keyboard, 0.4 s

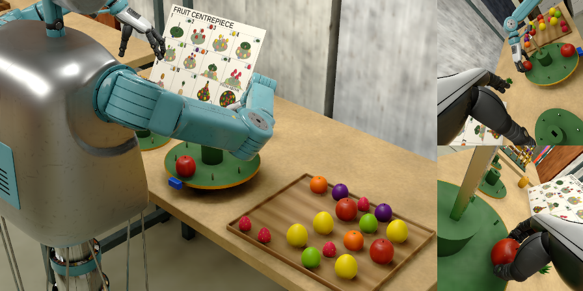R 33 958 1672, 0 100 0, -48 0 88, 47, tips 15 16 124, 21 78 125, 4 77 125. L -239 755 1813, 0 100 0, -98 0 19, 96, tips 15 12 123, 21 -106 124, 4 -106 125. Base. Camera 1897, -1 51 86, 100 2 0

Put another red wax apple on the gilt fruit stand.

R> z8 thumb -2 -32 6 index 1 22 3 middle 0 14 2
